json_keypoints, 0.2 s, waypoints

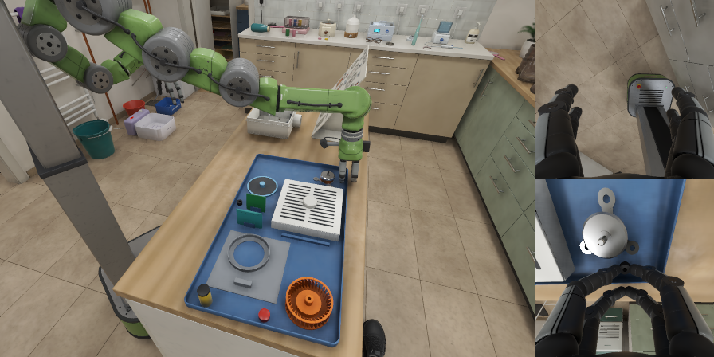R 556 -602 21, 7 -10 -99, 82 57 0, 10, tips 18 -12 146, 18 14 146, -18 6 146, -18 -5 146. L 373 267 57, 0 0 -100, 0 -100 0, 126, tips 18 74 147, 18 -74 147, -18 -74 147, -18 74 147. Base. Camera -90 -942 581, 51 58 -64, 76 -65 1
{"right": {"points": [547.4, -589.8, 140.3, 543.4, -610.4, 21.2, 568.2, -593.0, 21.2], "thumb": [18.4, -12.5, 146.4], "index": [18.4, 13.8, 146.4], "middle": [-18.4, 6.0, 146.0], "ring": [-18.4, -5.2, 145.8]}, "left": {"points": [372.9, 266.8, 176.5, 372.7, 193.9, 56.5, 372.7, 340.0, 56.6], "thumb": [18.4, 74.0, 146.6], "index": [18.4, -74.1, 146.5], "middle": [-18.4, -74.1, 146.5], "ring": [-18.4, 74.1, 146.5]}, "base": [0.0, 0.0, 0.000]}

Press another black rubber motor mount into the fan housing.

{"right": {"points": [546.5, -578.2, 163.7, 547.3, -595.6, 44.6, 563.2, -583.4, 44.6], "thumb": [18.4, -2.7, 142.6], "index": [18.4, 0.1, 141.4], "middle": [-18.4, -5.7, 140.9], "ring": [-18.4, 6.6, 140.1]}, "left": {"points": [373.1, 266.7, 176.5, 373.0, 193.6, 56.5, 373.1, 339.7, 56.5]}, "base": [0.0, -0.1, 0.000]}
